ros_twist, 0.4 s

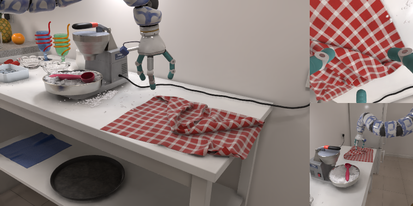R 631 -391 136, 16 -6 -99, 90 43 12, 90, tips 0 -53 147, 46 26 147, -46 26 147. Camera -137 -893 406, 78 51 -36, 56 -83 3

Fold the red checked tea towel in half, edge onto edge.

twist: {linear: {x: -0.041, y: 0.028, z: -0.130}, angular: {x: 0.09, y: 0.23, z: 0.00}}
gripper: {position: 0.090}
thumb: {thumb_x: 0.000, thumb_y: 0.000, thumb_z: 0.000}
index: {index_x: 0.000, index_y: 0.000, index_z: 0.000}
middle: {middle_x: 0.000, middle_y: 0.000, middle_z: 0.000}
